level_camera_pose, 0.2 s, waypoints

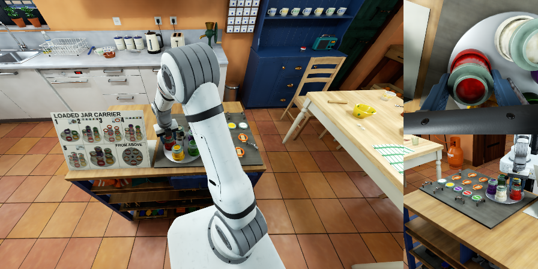R -179 605 523, -2 100 4, 90 0 44, 55. Camera 686, 0 73 68, 100 0 0
R455651381498600504590500544055

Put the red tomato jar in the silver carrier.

R455651381498600505590500544068
